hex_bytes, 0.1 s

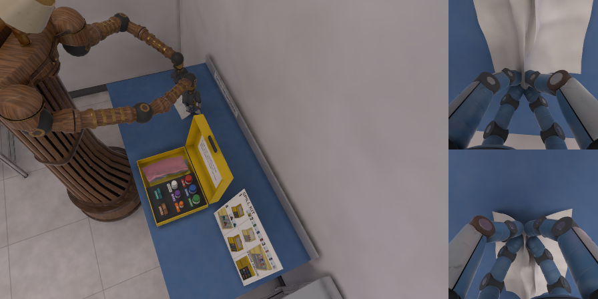R -49 1507 1171, 7 100 -2, -91 7 41, 13, tips 0 -13 177, 14 1 177, 0 20 175, -12 0 176. L -137 1503 1367, 8 99 9, -41 11 -91, 3, tips 0 13 180, 13 -2 181, 0 -10 181, -14 -2 181. Base. Camera 2392, 10 86 49, 99 -11 0

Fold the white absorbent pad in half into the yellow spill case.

8008017E6800800800FFF8008008008008008008008008008008008008037FC7E2800800800FFF800800800800800800800800800800800800800800800
